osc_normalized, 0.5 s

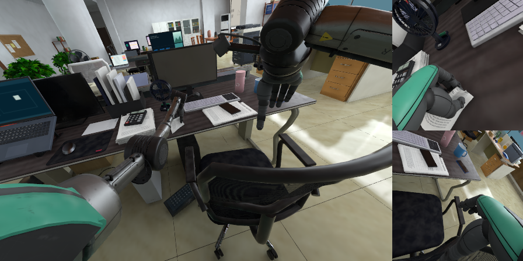R 529 70 1023, 0 0 -100, 100 0 0, 96, tips 15 -12 123, 21 106 124, 4 106 125, -13 107 122, -28 104 102. L 700 526 788, 0 2 -100, -52 -85 -1, 6, tips 16 -39 122, 21 -58 125, 4 -61 125, -13 -58 122, -28 -60 110. Camera 180 48 1221, 65 47 -60, 50 -86 -12

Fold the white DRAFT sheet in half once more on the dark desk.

[0.000, 0.000, 0.000, 0.000, 0.000, 0.000, -1.00, 0.000, 0.000, 0.000, 0.000, 0.000, 0.000, 0.000, 0.000, 0.000, 0.000, 0.000, 0.000, 0.000, 0.000, 0.000, 0.000, -0.001, 0.016, 0.000, 0.000, 0.000, -0.20, -0.004, 0.112, 0.004, 0.000, -0.099, -0.002, 0.000, -0.093, 0.001, 0.007, -0.108, -0.006, 0.007, -0.106, -0.011]
